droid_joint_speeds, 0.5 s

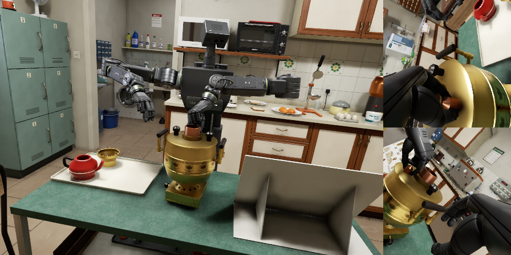R joints 121 76 -123 128 73 -26 24, 484 -191 280, 29 24 -93, 71 59 37, 36, tips 13 15 105, 20 64 106, 5 64 105, -8 33 56, -18 33 50. L joints 99 33 -95 117 59 -64 34, 503 11 263, 29 18 -94, -59 81 -2, 5, tips 12 -27 104, 13 -50 104, 5 -38 52, -9 -36 47, -18 -36 43. Torso joints 705. Base. Camera 1371 96 532, -95 -12 -29, -15 99 8

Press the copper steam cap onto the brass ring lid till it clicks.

[0.00, 0.00, 0.00, 0.00, -0.01, 0.00, 0.00, 0.55, 0.000, 0.000, 0.000, 0.000, 0.000, 0.000, 0.000, 0.000, 0.000, 0.000, 0.000, 0.000, 0.000, 0.000, 0.000, 0.01, 0.00, 0.01, 0.00, 0.01, -0.01, 0.00, 1.00, -0.003, 0.015, 0.006, -0.005, -0.018, 0.006, 0.000, 0.000, 0.000, 0.000, 0.000, 0.000, 0.000, 0.000, 0.000, 0.001, 0.000, 0.000, 0.000]
